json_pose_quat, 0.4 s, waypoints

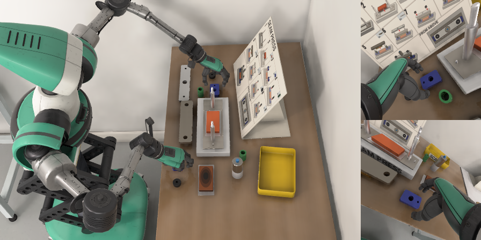R 449 -76 834, 0 12 -99, 100 -1 0, 68, tips 15 5 125, 24 88 126, 6 88 126, -10 40 66, -21 39 59. L 591 335 834, 0 -12 -99, -100 1 -1, 60, tips 15 -9 124, 24 -84 126, 7 -85 126, -10 -41 66, -21 -39 59. Base. Camera 627 -962 2227, -10 61 -78, 99 5 -9
{"right": {"position": [0.449, -0.076, 0.834], "rotation": [0.044, -0.709, -0.703, -0.042], "gripper": 0.068, "thumb": [0.015, 0.005, 0.125], "index": [0.024, 0.088, 0.126], "middle": [0.006, 0.088, 0.126], "ring": [-0.010, 0.040, 0.066], "little": [-0.021, 0.039, 0.059]}, "left": {"position": [0.591, 0.335, 0.834], "rotation": [0.042, 0.701, -0.710, 0.045], "gripper": 0.060, "thumb": [0.015, -0.009, 0.124], "index": [0.024, -0.084, 0.126], "middle": [0.007, -0.085, 0.126], "ring": [-0.010, -0.041, 0.066], "little": [-0.021, -0.039, 0.059]}, "base": [0.000, 0.000, 0.000]}

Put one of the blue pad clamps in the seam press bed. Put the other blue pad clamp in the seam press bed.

{"right": {"position": [0.451, -0.075, 0.819]}, "left": {"position": [0.589, 0.334, 0.819], "gripper": 0.061, "index": [0.024, -0.085, 0.126], "little": [-0.022, -0.039, 0.060]}}
